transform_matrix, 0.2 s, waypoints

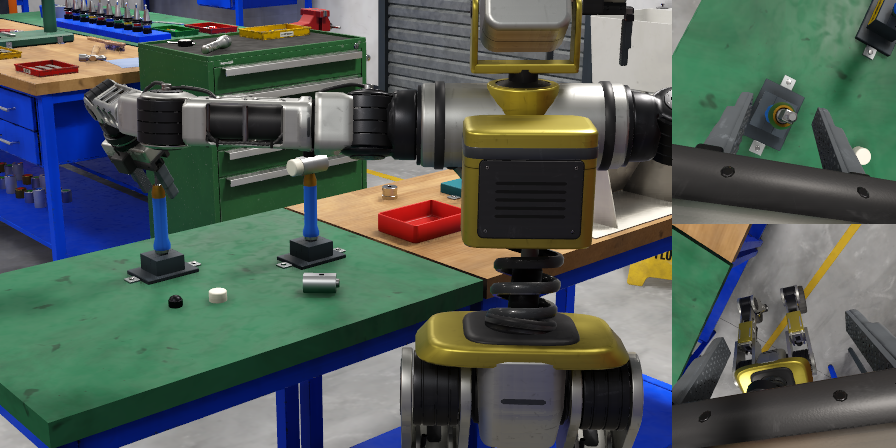R 316 -129 413, 0 0 -100, 0 -100 0, 110. L 373 624 166, 44 -28 -86, -54 -84 0, 57. Base. Camera -1504 145 689, 95 8 -30, 8 -100 -1
right matrix: 1.000 -0.001 0.000 0.316 -0.001 -1.000 0.002 -0.129 0.000 -0.002 -1.000 0.413; gripper: 0.110
left matrix: 0.722 -0.535 0.438 0.373 -0.458 -0.845 -0.277 0.624 0.518 -0.001 -0.855 0.166; gripper: 0.057
base: 0.000 0.000 0.000

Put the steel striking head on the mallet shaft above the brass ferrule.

right matrix: 1.000 0.000 0.000 0.316 0.000 -1.000 0.002 -0.129 0.000 -0.002 -1.000 0.413
left matrix: 0.747 -0.505 0.432 0.367 -0.428 -0.863 -0.268 0.624 0.508 0.015 -0.861 0.183
